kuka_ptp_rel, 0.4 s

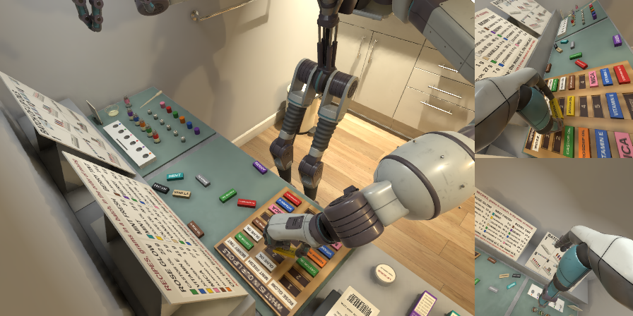R joints 90 32 -43 107 53 -113 50, 696 -121 547, 0 0 -100, 100 0 0, 119, tips 21 -13 152, 30 130 154, 6 130 155. L joints 74 64 -78 84 111 -50 -59, 686 392 84, 1 0 -100, -44 90 -1, 33, tips 22 -21 153, 22 -94 155, 9 -55 79. Torso joints 545. Camera 1001 579 782, -47 -52 -71, -71 70 -4

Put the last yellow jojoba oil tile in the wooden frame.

R: PTP_REL {A1 -0.03, A2 0.03, A3 0.03, A4 0.10, A5 0.02, A6 -0.04, A7 0.05}
L: PTP_REL {A1 0.51, A2 -11.57, A3 6.52, A4 -24.87, A5 3.24, A6 -25.07, A7 -31.98}
L: GRIP(18.1)
